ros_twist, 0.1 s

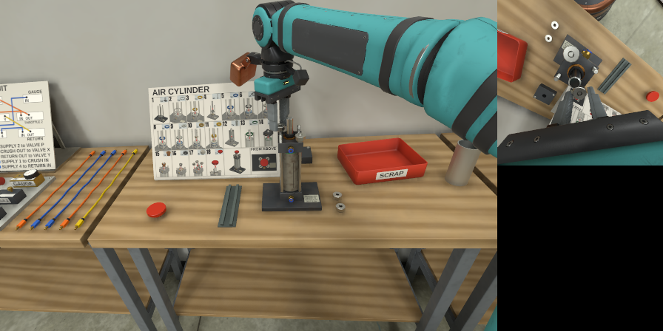R 612 157 226, 0 1 -100, -54 84 1, 28. Base. Camera -18 317 539, 83 -10 -56, -17 -98 -9

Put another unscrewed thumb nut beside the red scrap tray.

twist: {linear: {x: 0.004, y: -0.009, z: -0.002}, angular: {x: -0.01, y: -0.01, z: -2.05}}
gripper: {position: 0.028}
cmd_vel: {linear: {x: 0.000, y: 0.000}, angular: {z: 0.00}}
